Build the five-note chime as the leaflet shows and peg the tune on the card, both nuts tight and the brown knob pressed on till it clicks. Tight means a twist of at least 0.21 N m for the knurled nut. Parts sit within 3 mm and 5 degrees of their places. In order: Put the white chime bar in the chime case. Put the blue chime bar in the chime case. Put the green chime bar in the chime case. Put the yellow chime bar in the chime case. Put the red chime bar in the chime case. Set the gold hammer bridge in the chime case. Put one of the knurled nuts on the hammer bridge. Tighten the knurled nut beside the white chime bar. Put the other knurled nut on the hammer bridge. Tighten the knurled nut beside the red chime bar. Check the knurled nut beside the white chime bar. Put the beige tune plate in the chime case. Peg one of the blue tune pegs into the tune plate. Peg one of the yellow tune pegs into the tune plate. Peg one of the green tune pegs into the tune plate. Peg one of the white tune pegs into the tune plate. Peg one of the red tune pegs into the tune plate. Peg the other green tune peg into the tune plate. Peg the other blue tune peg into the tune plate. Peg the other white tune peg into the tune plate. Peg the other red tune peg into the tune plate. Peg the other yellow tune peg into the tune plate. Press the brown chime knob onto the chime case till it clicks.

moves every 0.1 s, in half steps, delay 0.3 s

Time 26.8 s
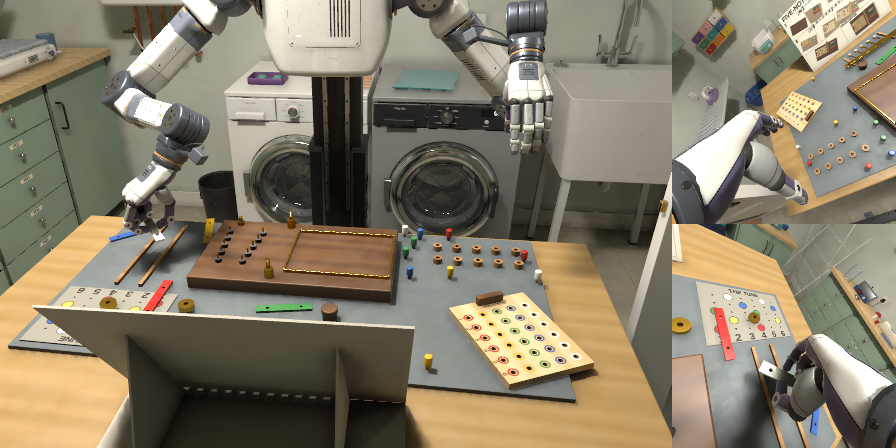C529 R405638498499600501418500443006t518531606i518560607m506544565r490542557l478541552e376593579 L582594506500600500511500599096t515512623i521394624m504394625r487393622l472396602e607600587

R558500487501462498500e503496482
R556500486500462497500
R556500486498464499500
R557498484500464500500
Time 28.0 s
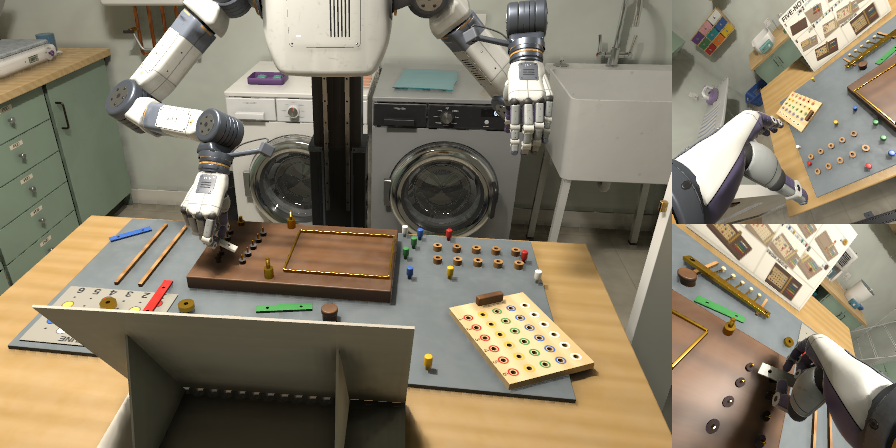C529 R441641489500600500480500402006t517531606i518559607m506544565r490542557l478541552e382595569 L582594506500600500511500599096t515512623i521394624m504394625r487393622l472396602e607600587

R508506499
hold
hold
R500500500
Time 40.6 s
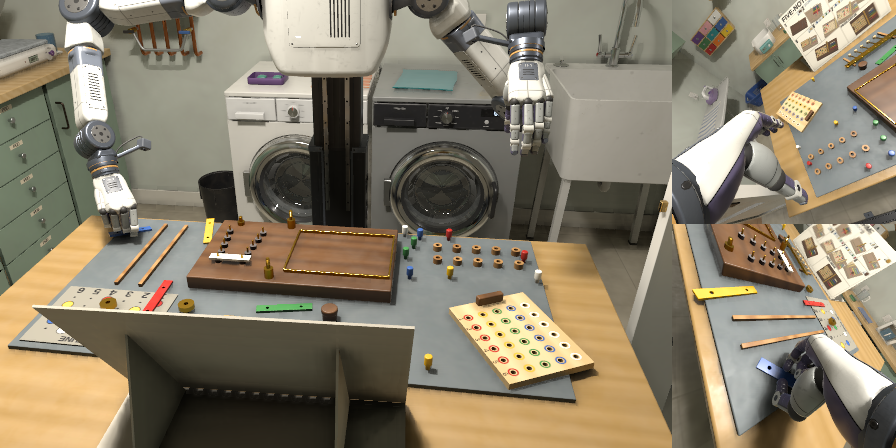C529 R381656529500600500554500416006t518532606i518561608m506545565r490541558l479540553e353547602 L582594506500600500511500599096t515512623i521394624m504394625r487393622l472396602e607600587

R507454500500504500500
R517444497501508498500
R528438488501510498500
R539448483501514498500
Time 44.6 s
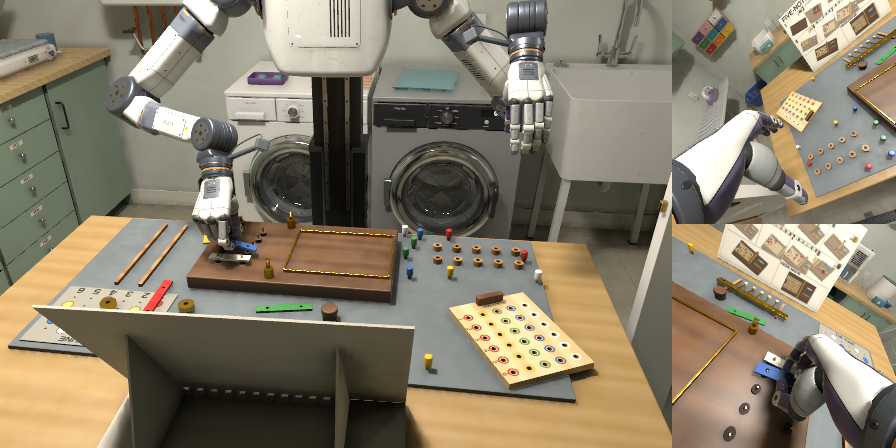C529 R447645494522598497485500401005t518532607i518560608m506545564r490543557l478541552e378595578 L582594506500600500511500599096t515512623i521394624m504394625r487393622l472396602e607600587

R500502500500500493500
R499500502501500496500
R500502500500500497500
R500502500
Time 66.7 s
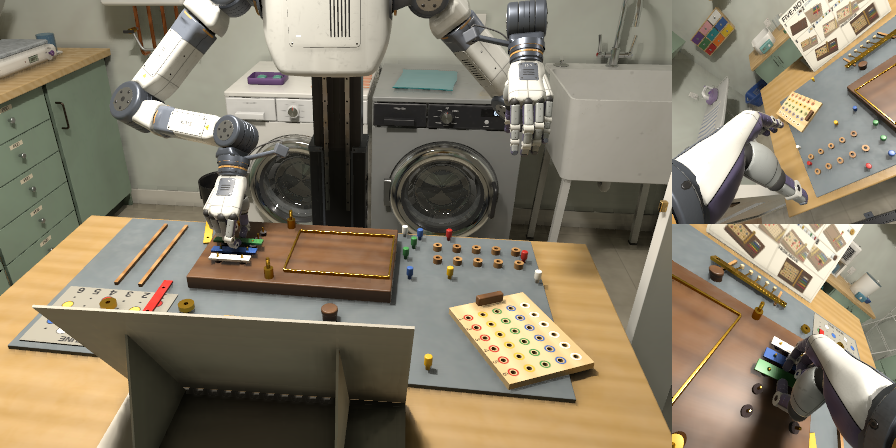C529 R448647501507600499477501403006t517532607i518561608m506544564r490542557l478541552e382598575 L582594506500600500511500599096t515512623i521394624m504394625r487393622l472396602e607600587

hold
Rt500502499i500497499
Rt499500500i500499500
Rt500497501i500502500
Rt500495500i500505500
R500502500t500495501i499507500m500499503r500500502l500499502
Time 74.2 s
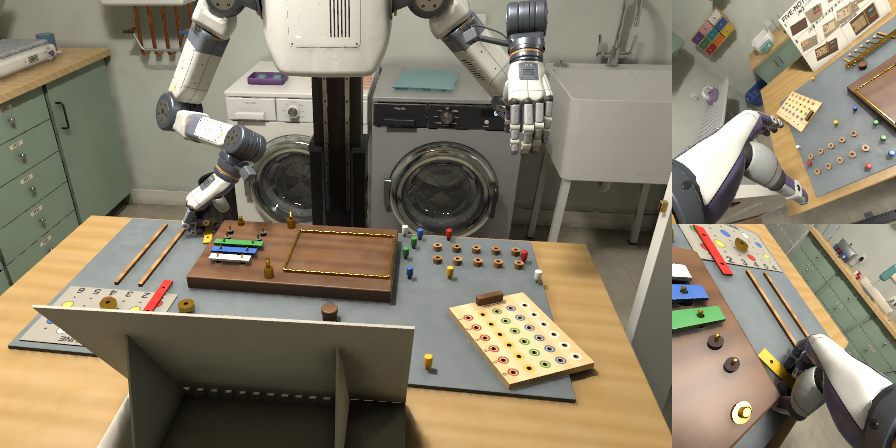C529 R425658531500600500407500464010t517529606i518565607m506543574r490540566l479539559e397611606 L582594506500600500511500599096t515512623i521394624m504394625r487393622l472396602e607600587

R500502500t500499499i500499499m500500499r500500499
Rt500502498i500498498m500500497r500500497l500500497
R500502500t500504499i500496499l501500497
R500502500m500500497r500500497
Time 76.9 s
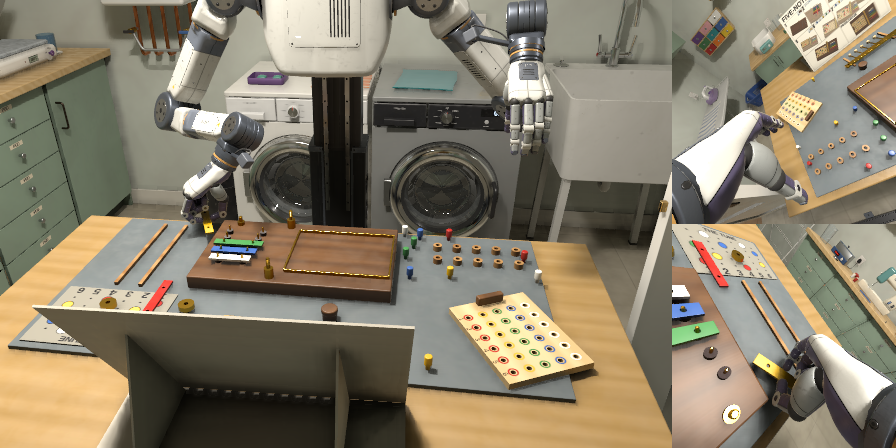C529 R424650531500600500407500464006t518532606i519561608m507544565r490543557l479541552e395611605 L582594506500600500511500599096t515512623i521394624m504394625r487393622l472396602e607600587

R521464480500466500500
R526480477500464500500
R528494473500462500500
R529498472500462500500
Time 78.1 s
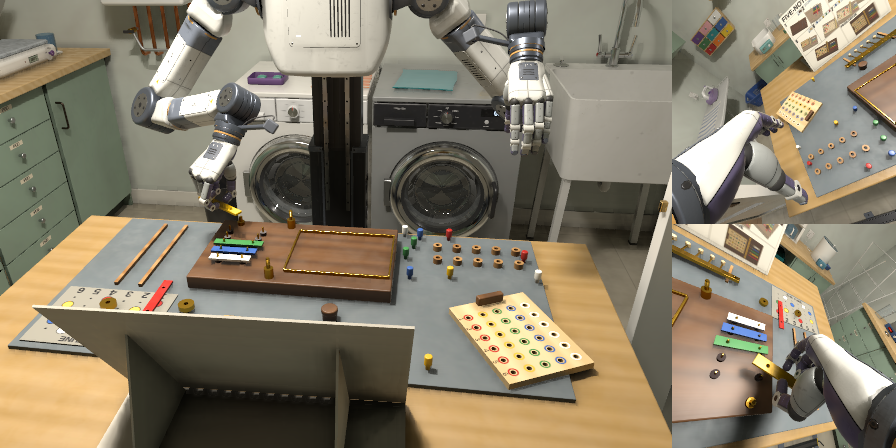C529 R436636519500600501446501416006t518532606i519560608m507544565r490543557l479541552e386605592 L582594506500600500511500599096t515512623i521394624m504394625r487393622l472396602e607600587

R528506478500468500500
R525510478500472500500
R521516480498478499500
R518518485498484499500
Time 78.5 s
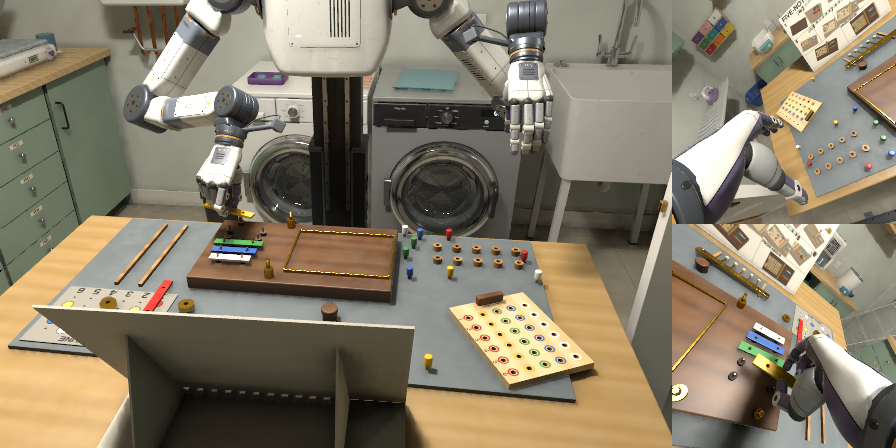C529 R443636513500600501472501404006t518532606i519560608m507544565r490543557l479541552e384603587 L582594506500600500511500599096t515512623i521394624m504394625r487393622l472396602e607600587

R511516491498490499500
R509510494500492500500
R505506496
R502502497
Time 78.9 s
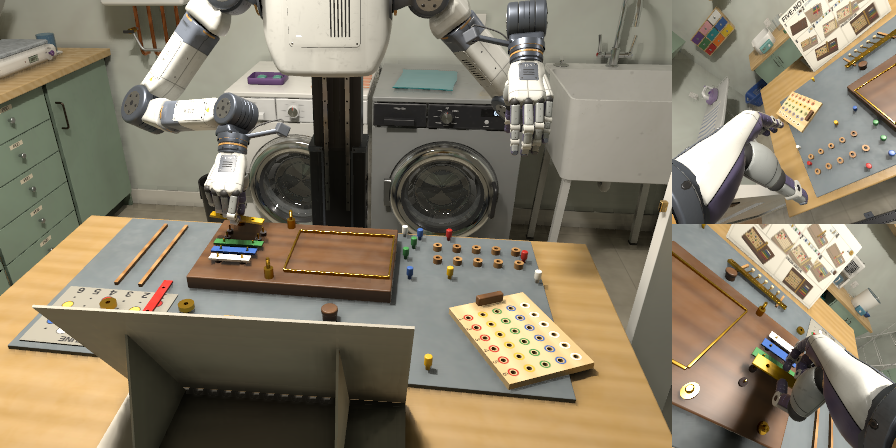C529 R447639509500600500488500401006t518532606i519560608m507544565r490543557l479541552e384602584 L582594506500600500511500599096t515512623i521394624m504394625r487393622l472396602e607600587

hold
hold
hold
R500504500500500497500
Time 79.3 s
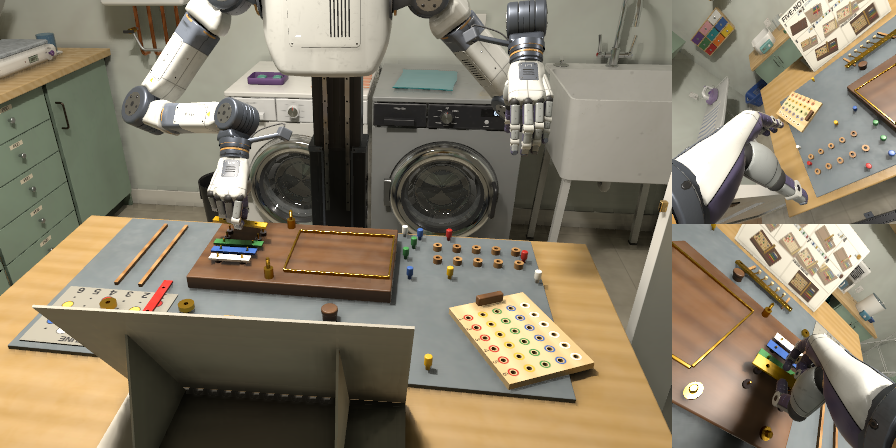C529 R448640508500600501491500400006t518532606i519560608m507544565r490543557l479541552e385602584 L582594506500600500511500599096t515512623i521394624m504394625r487393622l472396602e607600587

R500508500499502494500
R500512500499502494500
R502514501499504494500
R503514500499504494500
R503512500499502494500
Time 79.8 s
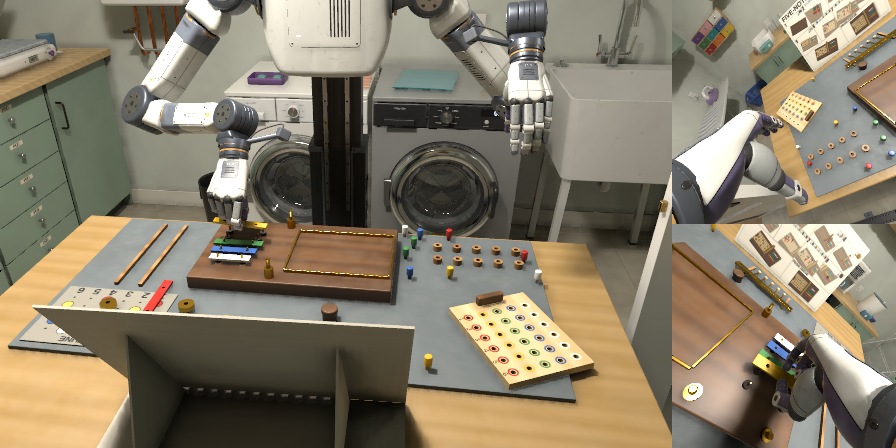C529 R448641508501600500491500400006t518532606i519560608m507544565r490543557l479541552e384602585 L582594506500600500511500599096t515512623i521394624m504394625r487393622l472396602e607600587

R501508498
R500506500500502497500
hold
R502502501
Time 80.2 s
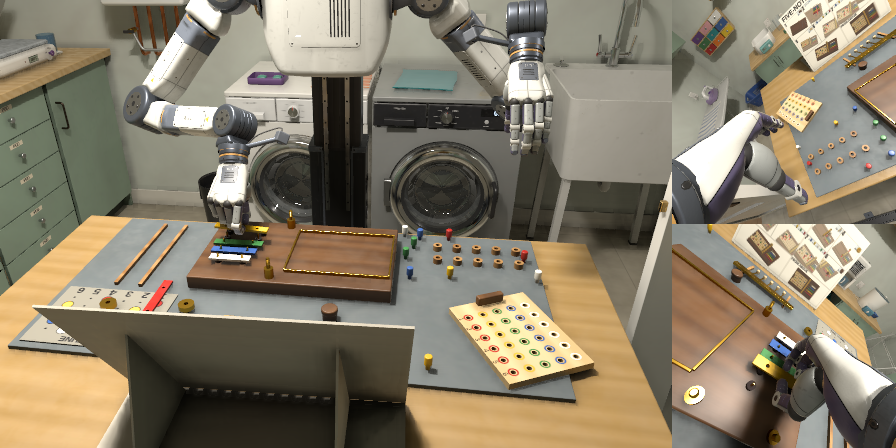C529 R449644508505600499489500401006t518532606i519560608m507544565r490543557l479541552e385603586 L582594506500600500511500599096t515512623i521394624m504394625r487393622l472396602e607600587

hold
hold
hold
R500500500501498498500
R499502502
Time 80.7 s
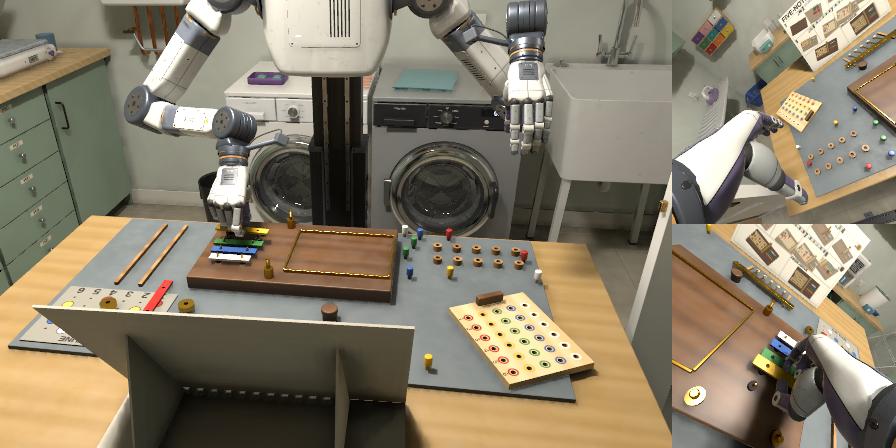C529 R449645508507600499488500401006t518532606i519560608m507544565r490543557l479541552e385603587 L582594506500600500511500599096t515512623i521394624m504394625r487393622l472396602e607600587

R497504500500498497500
R497506500
R497508500500500497500
R499510502t501502498
R500510500
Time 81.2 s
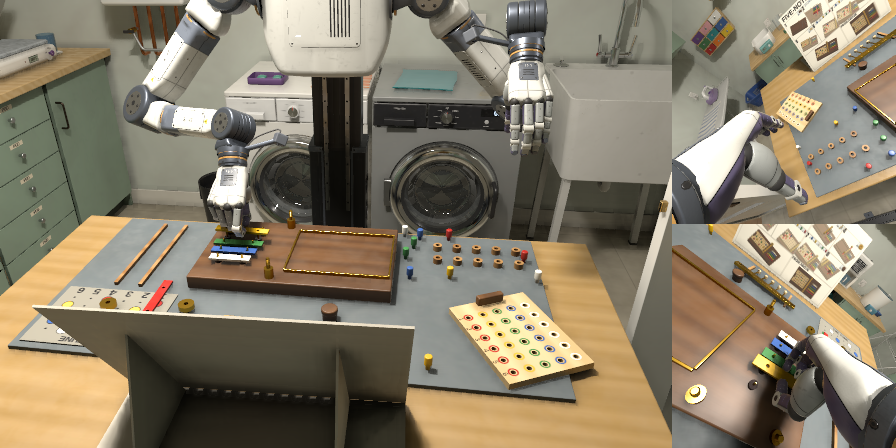C529 R449645508508600499489500401006t518532606i519560608m507544565r490543557l479541552e384603587 L582594506500600500511500599096t515512623i521394624m504394625r487393622l472396602e607600587

R502508501
R502508501
hold
R500498500
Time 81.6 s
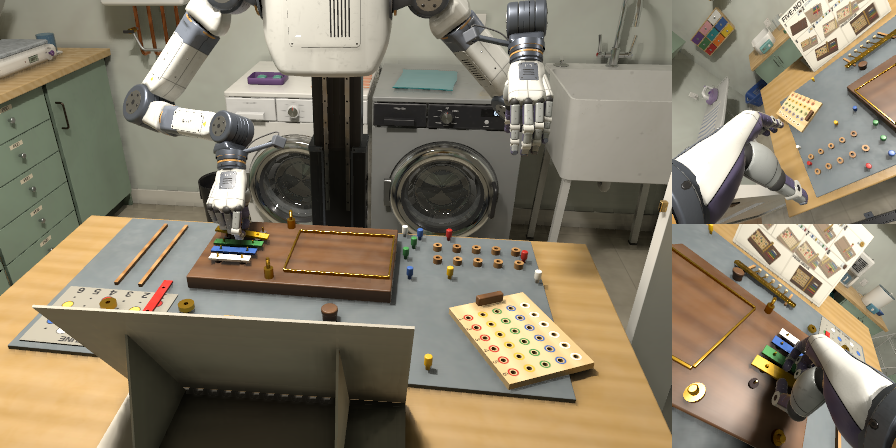C529 R449647508509600499489500401005t518532606i519561608m507544565r490543557l479541552e384602588 L582594506500600500511500599096t515512623i521394624m504394625r487393622l472396602e607600587

R500494500
hold
hold
hold
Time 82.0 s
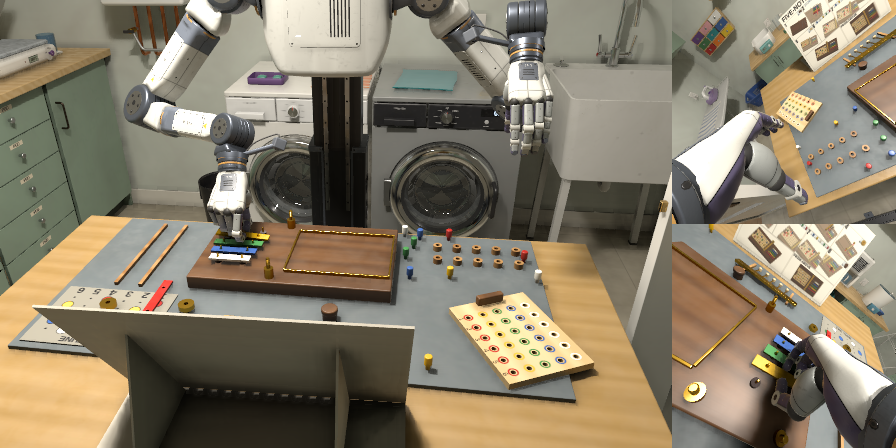C529 R449648508509600499489500401005t519532606i518561608m507544565r490543557l479541552e384603589 L582594506500600500511500599096t515512623i521394624m504394625r487393622l472396602e607600587

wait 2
R501500498
R500502497
hold
R498504499
hold
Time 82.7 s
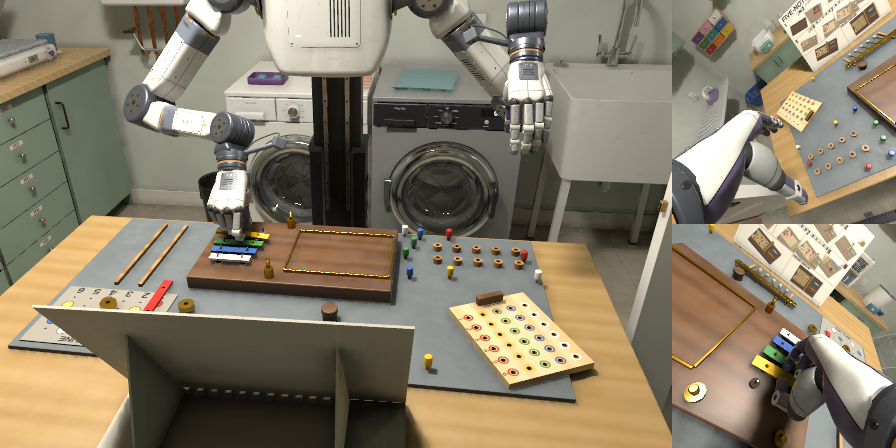C529 R449647508509600499489500401005t519532606i518561608m507544565r490543557l479541552e384603588 L582594506500600500511500599096t515512623i521394624m504394625r487393622l472396602e607600587

hold
hold
Rt499501500
hold
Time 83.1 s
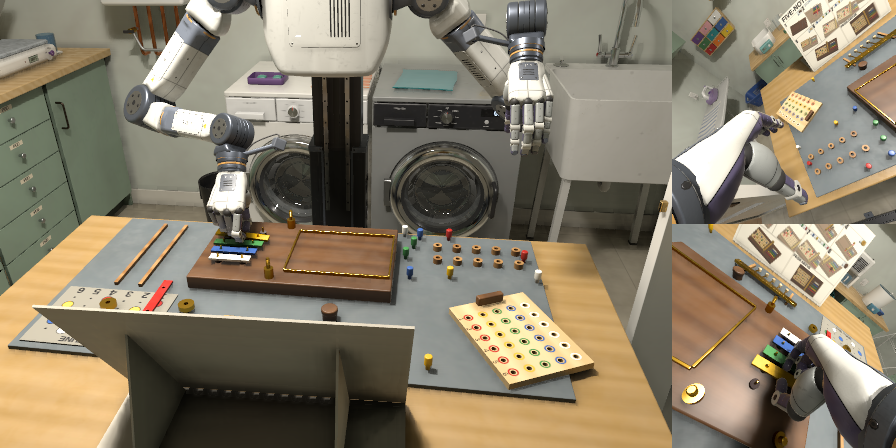C529 R449648508509600499489500401005t519532606i518561608m507544565r490543557l479541552e384603589 L582594506500600500511500599096t515512623i521394624m504394625r487393622l472396602e607600587

hold
Rt500503499i501494498
hold
Rt500504498
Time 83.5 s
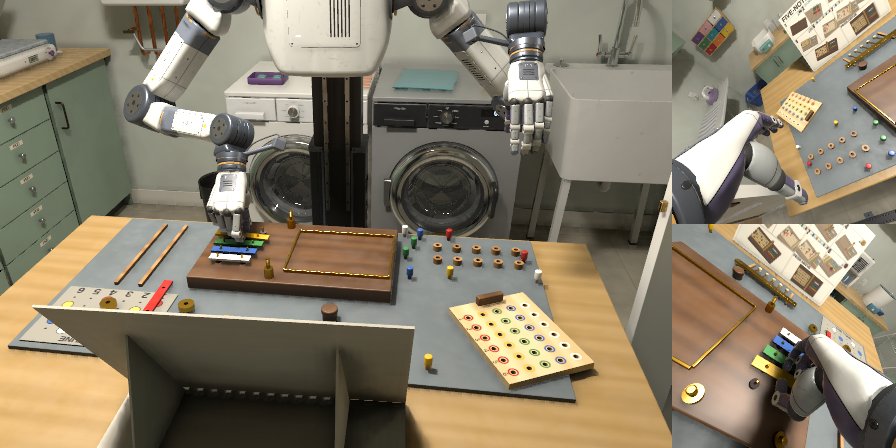C529 R449648508509600499489500401005t518532607i519560608m507544565r490543557l479541552e384603589 L582594506500600500511500599096t515512623i521394624m504394625r487393622l472396602e607600587

hold
hold
R499500502t500502499i500498499
Rt500499500i500499500
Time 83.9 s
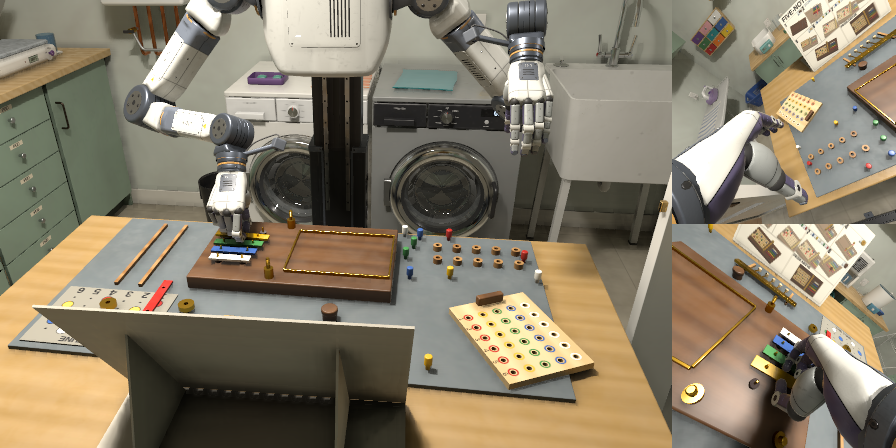C529 R449648508509600499489500401006t519531607i519559608m507544565r490543557l479541552e384603589 L582594506500600500511500599096t515512623i521394624m504394625r487393622l472396602e607600587

Rt500497500i500502500
Rt500495500i500505500
Ri499508499m500500502r500500502l500500502
Rt499498500i499506500m500499505r500498503l501498503
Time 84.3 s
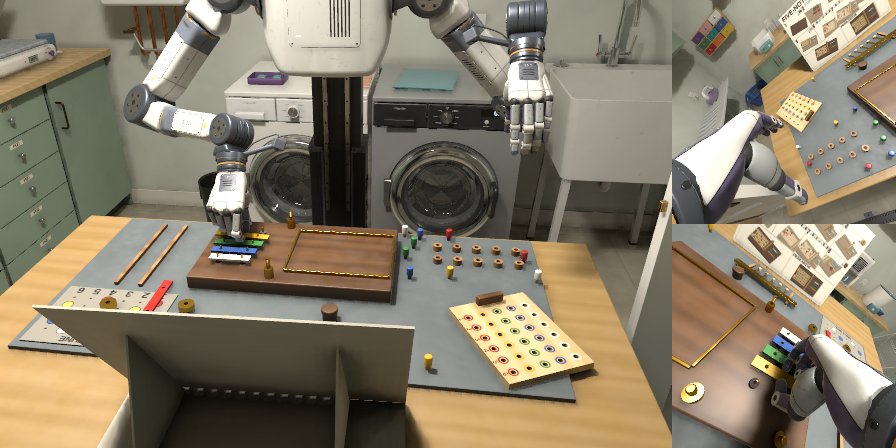C529 R449648508509600499489500401006t519531607i519560608m507544565r490543557l479541552e384603589 L582594506500600500511500599096t515512623i521394624m504394625r487393622l472396602e607600587

Rt499500499i499503500m500499507r500499503l500499505
Rm500500506
Rm500500504r500500502l500500503
Rr500500502
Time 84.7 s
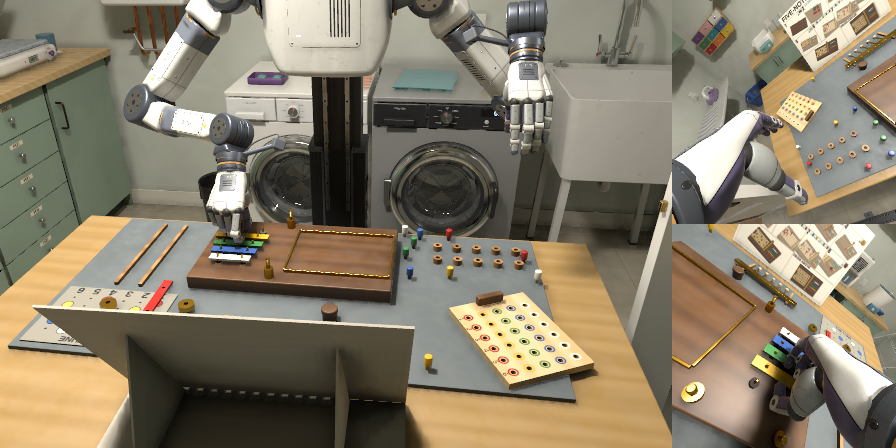C529 R449648508509600499489500401014t518526607i518567608m507543568r490541560l479540555e384603589 L582594506500600500511500599096t515512623i521394624m504394625r487393622l472396602e607600587

R498496499m500500502l501500502
R498490499i499501500r500500502
R501482498500500503500r500500502
R501478498501504506500r500500502l500500501
R500470497501510508500
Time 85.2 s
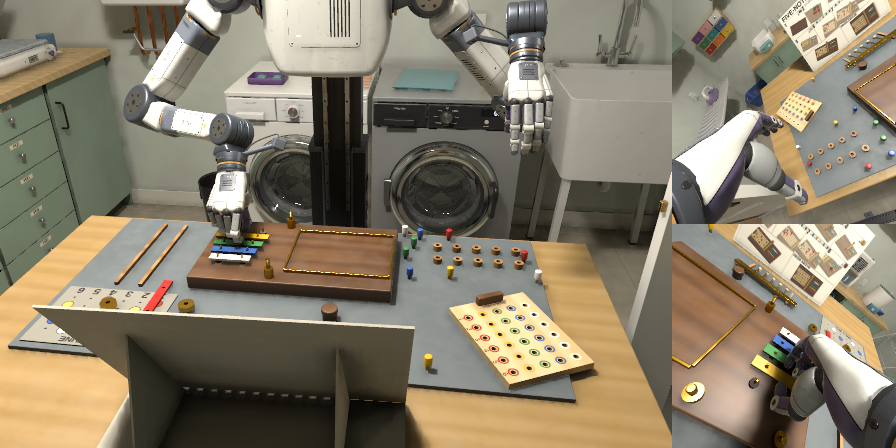C529 R448648508509600499489500401013t518527606i518567608m507543574r490541562l478539558e384603589 L582594506500600500511500599096t515512623i521394624m504394625r487393622l472396602e607600587

R496464495500516510500i500499500r500499501
R489466485500522510500r500499501
R479480473501528508500
R471490465502534504500
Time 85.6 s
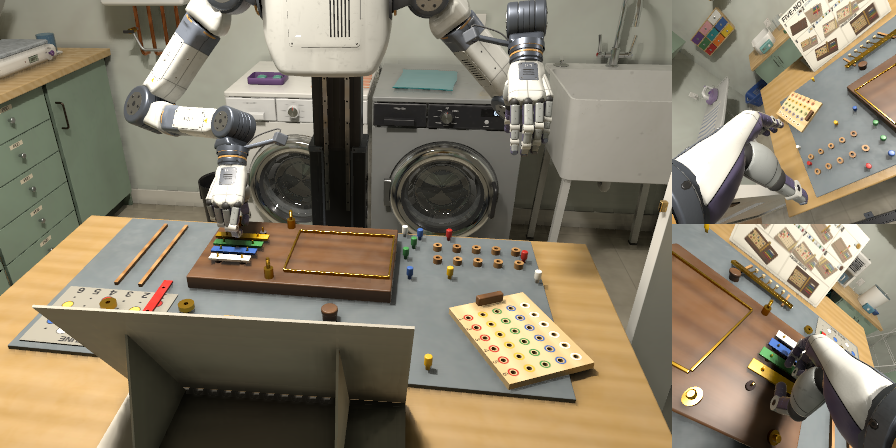C529 R448644508506600500488500401014t518527606i517568608m507543574r490541565l479539560e385603587 L582594506500600500511500599096t515512623i521394624m504394625r487393622l472396602e607600587

R469498461502536501500
R468498458500538500500
R470498459499538502500
R469498461499536502500e523506470
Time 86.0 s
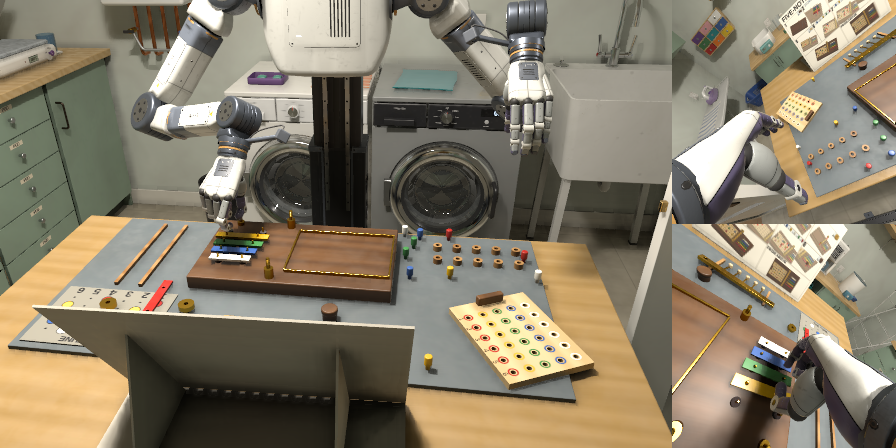C529 R445639504500600500471500404013t518527606i517567608m507543575r490540566l479539560e390606582 L582594506500600500511500599096t515512623i521394624m504394625r487393622l472396602e607600587

R467498460500536500500
R467500460500536500500
R469500461500536500500
R469502461499536502500
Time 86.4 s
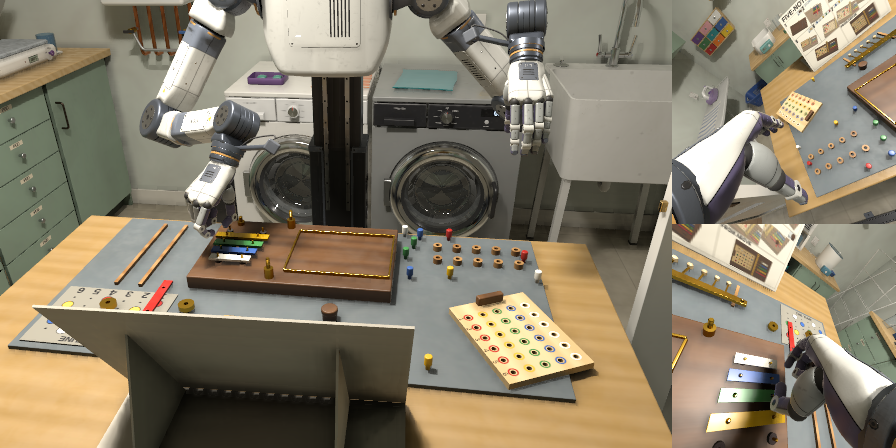C529 R438638495500600500445500417013t518527606i517567608m507543575r490540566l479539560e396609576 L582594506500600500511500599096t515512623i521394624m504394625r487393622l472396602e607600587

R467500460500536500500
R469502461500536500500
R470500462500538500500
R472502463500536503500
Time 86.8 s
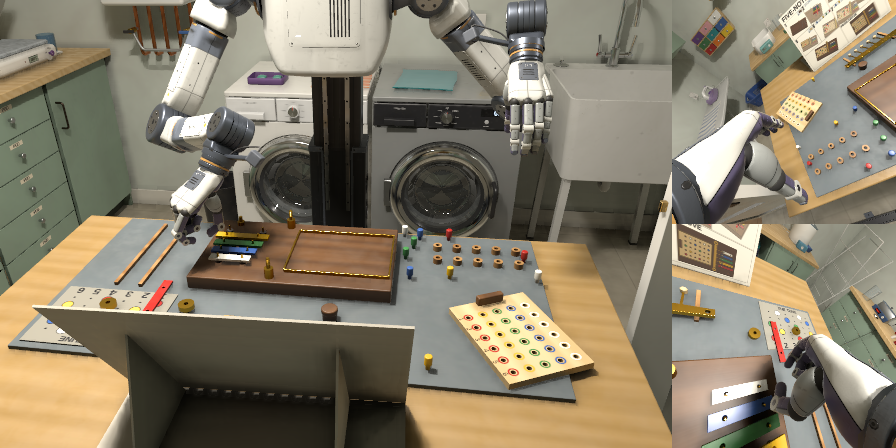C529 R431638487500600499426500433013t518527606i517567608m507543575r490540566l479539560e402609570 L582594506500600500511500599096t515512623i521394624m504394625r487393622l472396602e607600587

R469500461500536503500
R467502460500536500500
R467502460500536500500e522484454
R467506460500538500500e523480453
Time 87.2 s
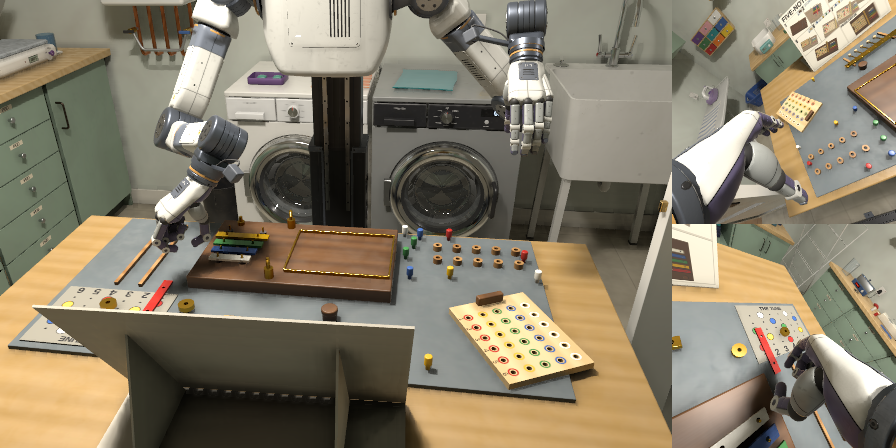C529 R425638480500600500411500454013t518527606i517567608m507543575r490540566l479539560e408609563 L582594506500600500511500599096t515512623i521394624m504394625r487393622l472396602e607600587

R469512461499536502500
R474526464499532502500
R481544472499526502500
R487550481500520500500
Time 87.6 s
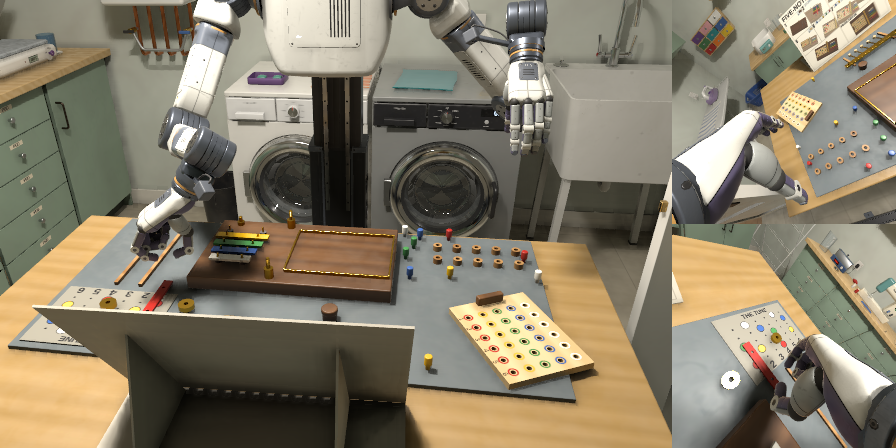C529 R419639473500600500403500475013t518527606i517567608m507543575r490540566l479539560e413606554 L582594506500600500511500599096t515512623i521394624m504394625r487393622l472396602e607600587

R489542488500514500500
R493530493500510500500
R496520495500506500500
R498512496500504500500
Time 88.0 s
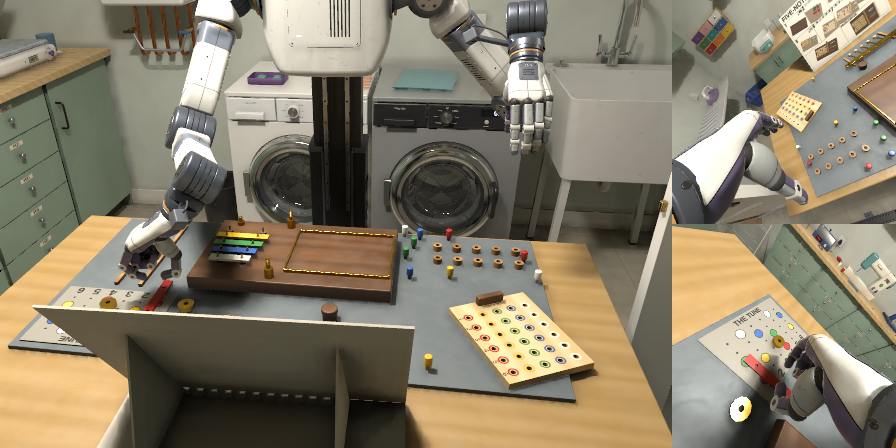C529 R414647466500600500400500497013t518527606i517567608m507543575r490540566l479539560e419604547 L582594506500600500511500599096t515512623i521394624m504394625r487393622l472396602e607600587

R500506497
hold
hold
hold
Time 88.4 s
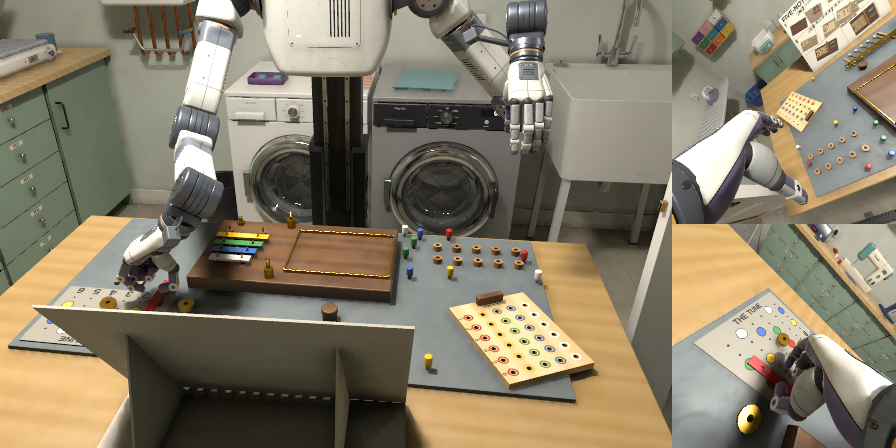C529 R413651464500600500400500503013t518527606i517567608m507543575r490540566l479539560e421603545 L582594506500600500511500599096t515512623i521394624m504394625r487393622l472396602e607600587

R500504500500502500500
R500506503
R500508503497504500500
R498510503497506500500
R499512502
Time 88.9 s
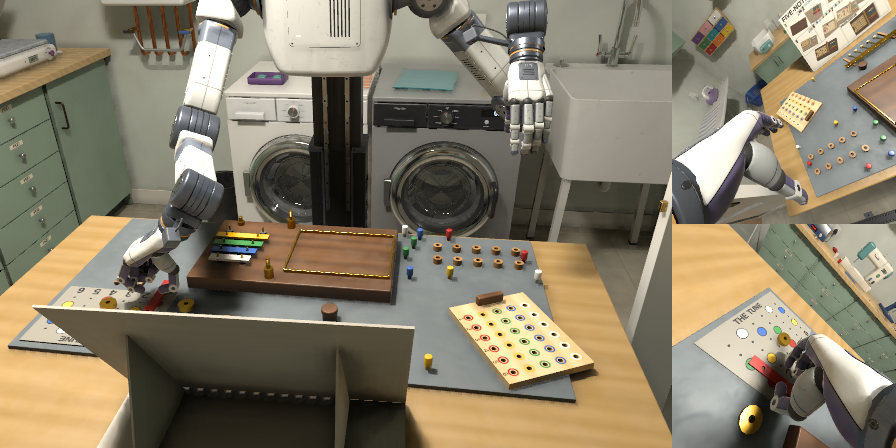C529 R413652464500600500400500504013t518527606i517567608m507543575r490540566l479539560e421603545 L582594506500600500511500599096t515512623i521394624m504394625r487393622l472396602e607600587

R499512502500504500500
R500512503
R499512502
R500512500
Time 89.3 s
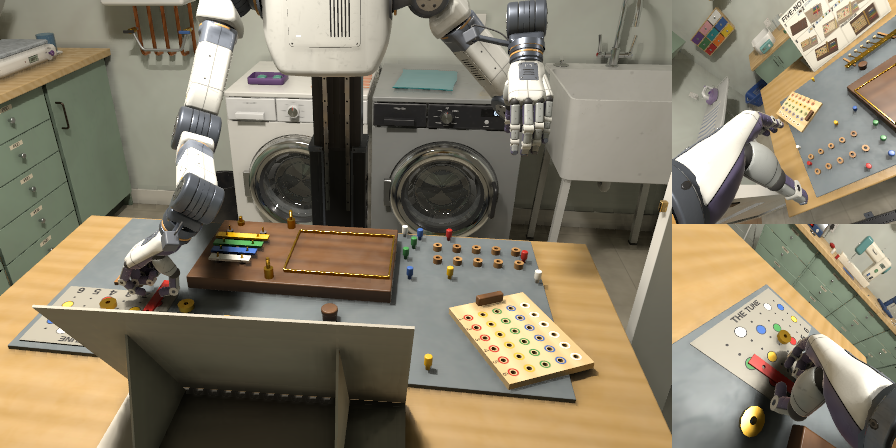C529 R413654465500600499400500507013t518527606i517567608m507543575r490540566l479539560e422603546 L582594506500600500511500599096t515512623i521394624m504394625r487393622l472396602e607600587

R501510498
R501508498
hold
hold
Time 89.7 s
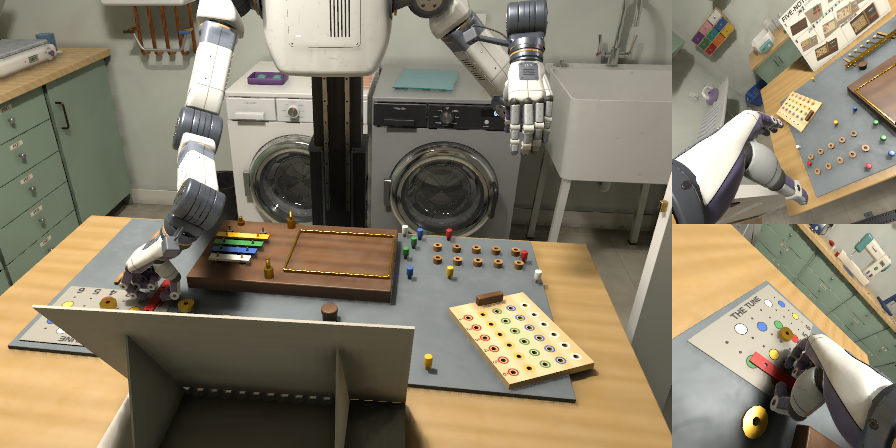C529 R413656465500600499400500508013t518527606i517567608m507543575r490540566l479539560e422603546 L582594506500600500511500599096t515512623i521394624m504394625r487393622l472396602e607600587

hold
R500500500
R500502500
R500504500
R500504500
R500504500
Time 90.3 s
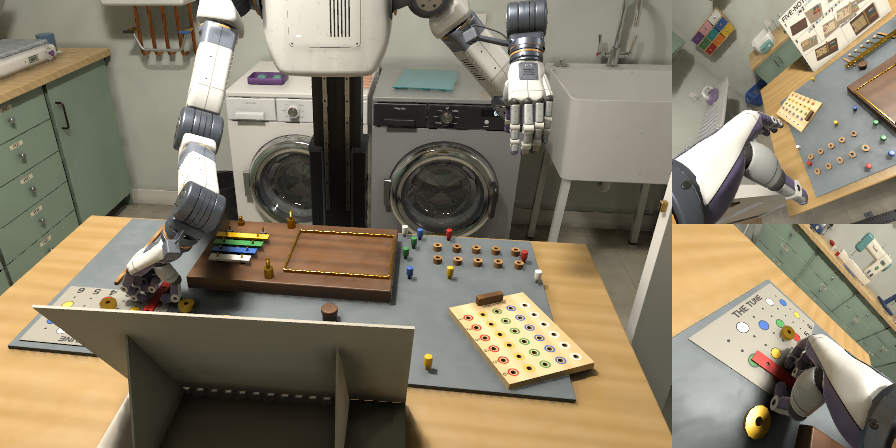C529 R413657465500600499400500508013t518527606i517567608m507543575r490540566l479539560e423603545 L582594506500600500511500599096t515512623i521394624m504394625r487393622l472396602e607600587

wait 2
Ri500501500
hold
Ri500501501
hold
Rt500505500i500496501
hold
Ri501495500
Ri501495500
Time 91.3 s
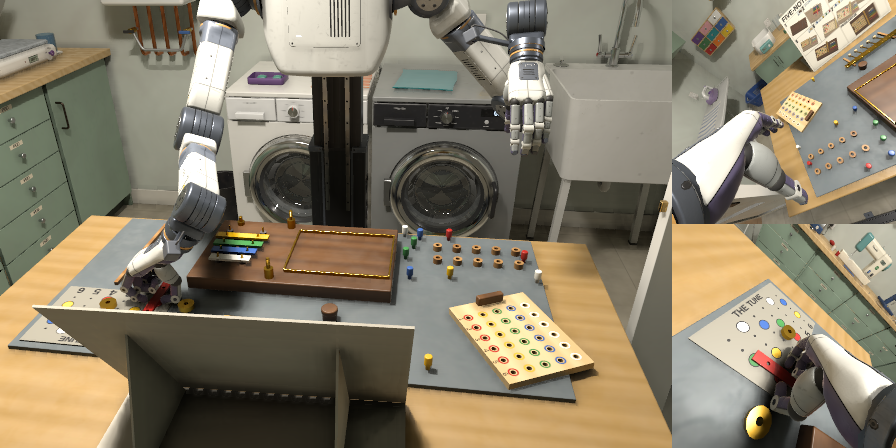C529 R413658465500600499400500508013t518527606i517567607m507543575r490540566l479539560e423603545 L582594506500600500511500599096t515512623i521394624m504394625r487393622l472396602e607600587

Rt500501500
Rt500497500i499500500
Rt500500499i500499499m500500498r500500499l500500498
Rt500502499i500498499m500500497r500500497l501500497
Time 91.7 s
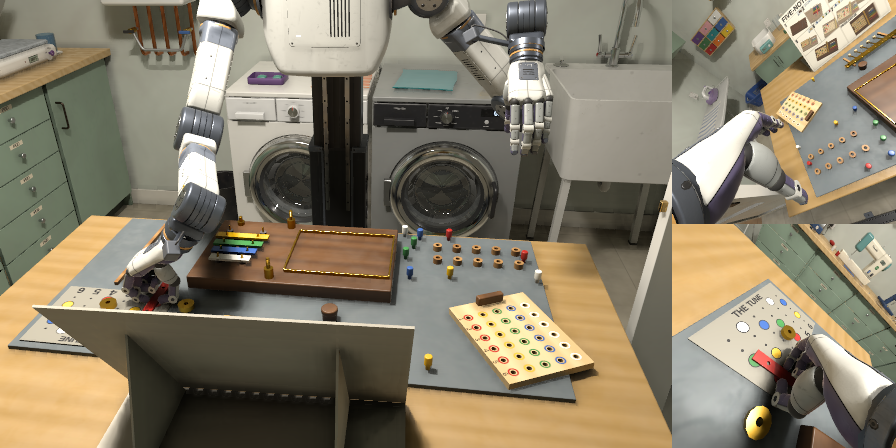C529 R413658465500600499400500508006t518532606i518562607m507543575r490540566l479539560e423603545 L582594506500600500511500599096t515512623i521394624m504394625r487393622l472396602e607600587

Rt500503499i500497499m500500497
R500502500i500496499m500500497r500500497l501501497
Rt500503499m500500497r500500497
Rm500500497l500500498
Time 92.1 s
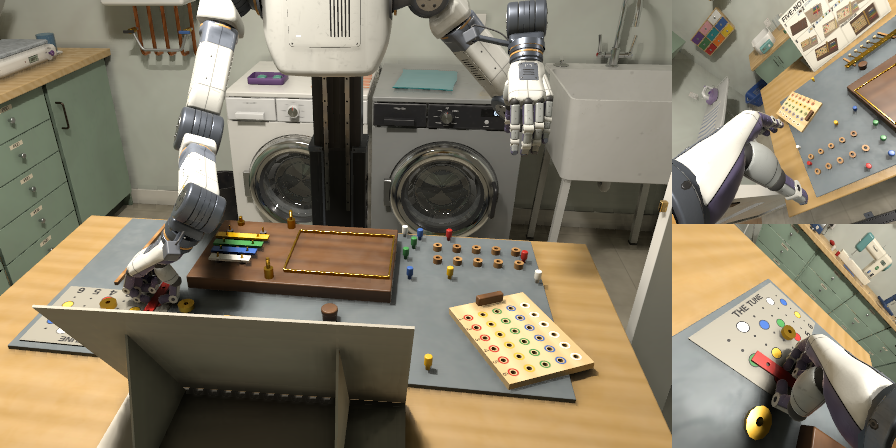C529 R413658465500600499400500508007t518531606i518561607m507543573r490540565l478539559e423603545 L582594506500600500511500599096t515512623i521394624m504394625r487393622l472396602e607600587

Rm500500497r500500497l500500498
Rm500500497l500500498
hold
Rt500502499m500501498r500501499l500501498
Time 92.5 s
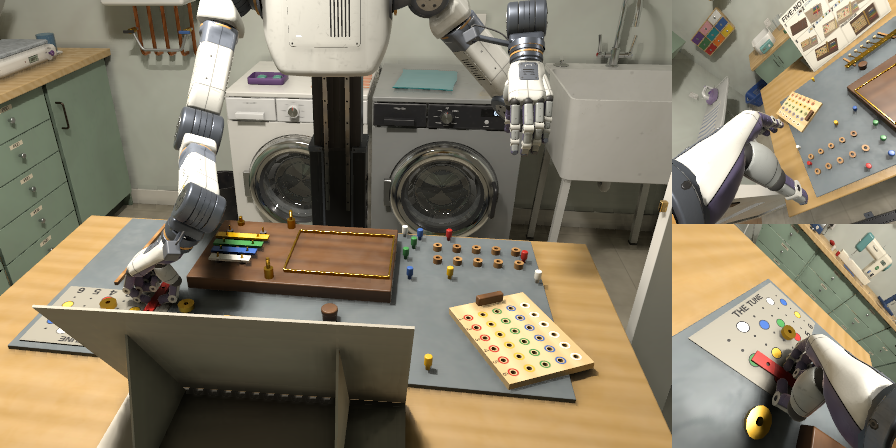C529 R413658465500600499400500508005t518532606i518561607m507543569r490540561l479540555e423603545 L582594506500600500511500599096t515512623i521394624m504394625r487393622l472396602e607600587

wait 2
R500500500m500500499r500501499
R500496500
R500490500
R498486499
R498482499
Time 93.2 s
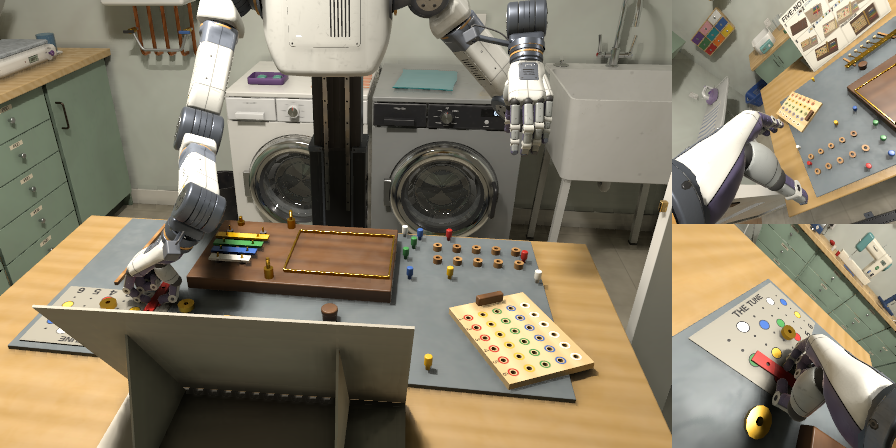C529 R413658465500600499400500508006t518532606i518561607m507544565r490541558l478541552e423603545 L582594506500600500511500599096t515512623i521394624m504394625r487393622l472396602e607600587

R498478499
R500474500500498500500
R500468500500496500500
R500460503503492500500
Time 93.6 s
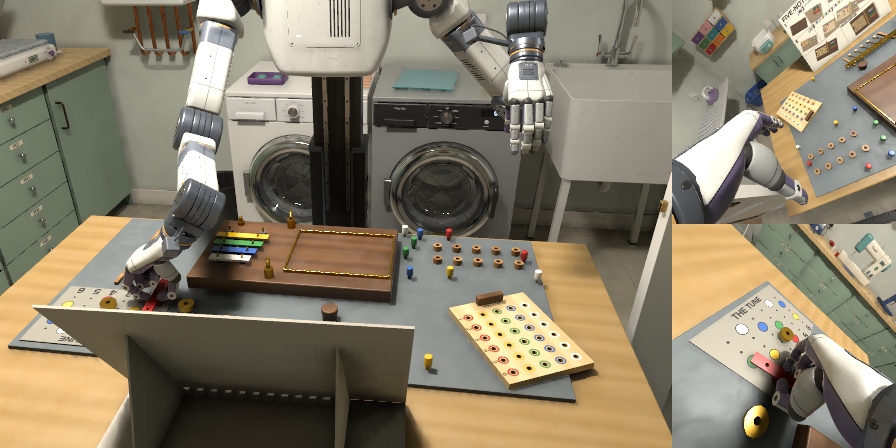C529 R413655465500600499400500508006t518532606i518561607m507544565r490542557l478541552e423603545 L582594506500600500511500599096t515512623i521394624m504394625r487393622l472396602e607600587

R502450504503488500500
R504436508501482498500
R510430514500476500500
R517442524500470500500
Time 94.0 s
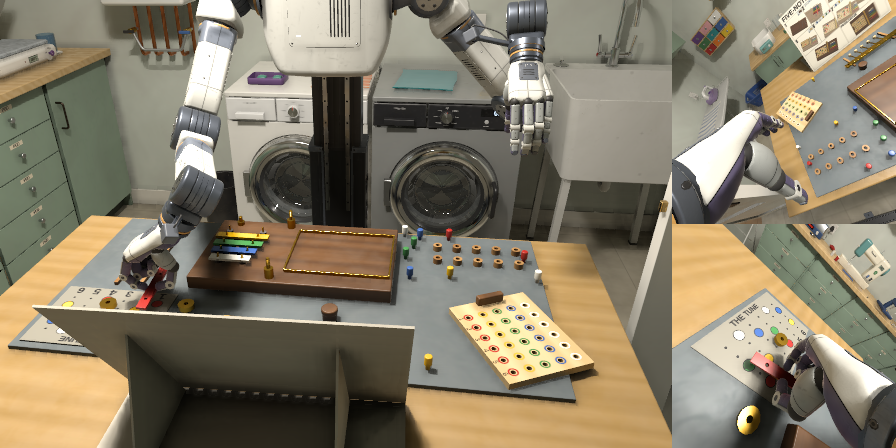C529 R413650465500600499400500506006t518532606i518561607m507544565r490542557l478541552e421603546 L582594506500600500511500599096t515512623i521394624m504394625r487393622l472396602e607600587

R525464534500466500500
R529484542503462500500e465516544
R531494543502462501500e464516545
R532500545500462500500
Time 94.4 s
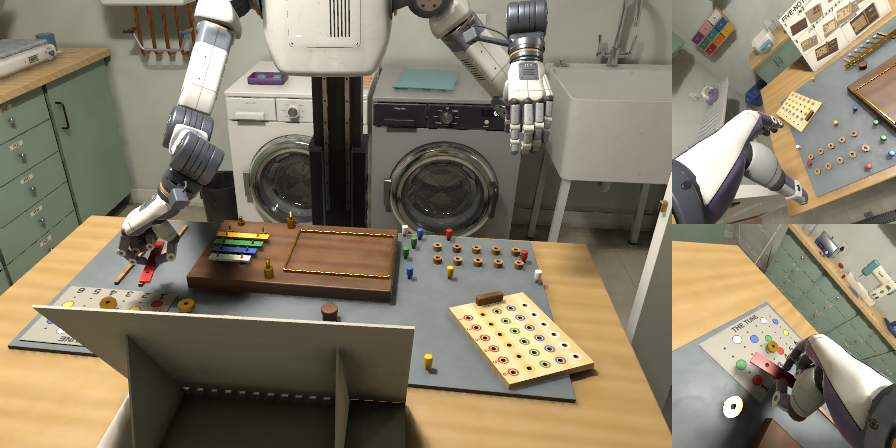C529 R415636468500600500401500489006t518532606i518561607m507544564r490542557l478541552e416604549 L582594506500600500511500599096t515512623i521394624m504394625r487393622l472396602e607600587

R534502546500462497500
R534502548501462498500
R533500547500462500500
R536500547500462500500
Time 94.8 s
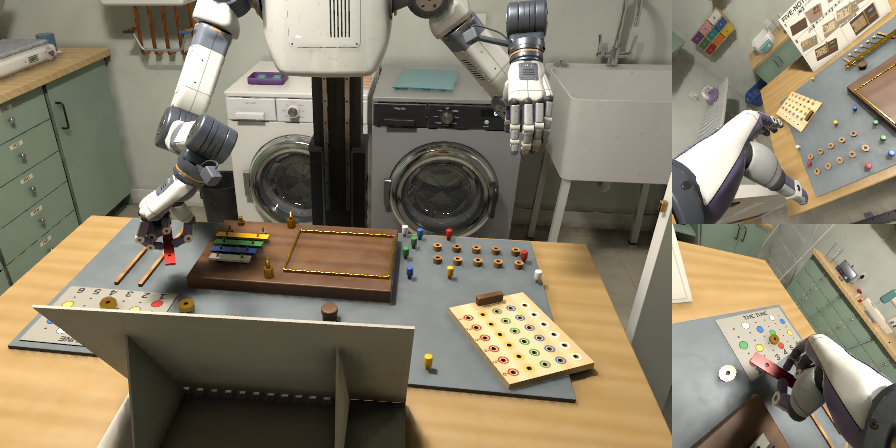C529 R421634476500600500407500464006t518532606i518561607m507544564r490542557l478541552e409608558 L582594506500600500511500599096t515512623i521394624m504394625r487393622l472396602e607600587

R534500546501462498500
R534500546501462498500
R534500546500462500500e465494539
R533498547500462500500
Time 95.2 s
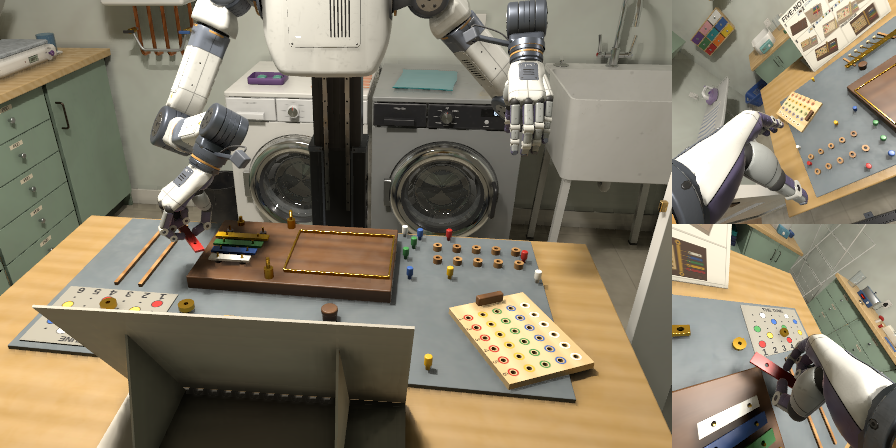C529 R428634486500600500420500440006t518532606i518561607m507544564r490542557l478541552e404610568 L582594506500600500511500599096t515512623i521394624m504394625r487393622l472396602e607600587

R533500547501462498500
R532500545501462498500
R532502545500462500500
R534500546500462500500
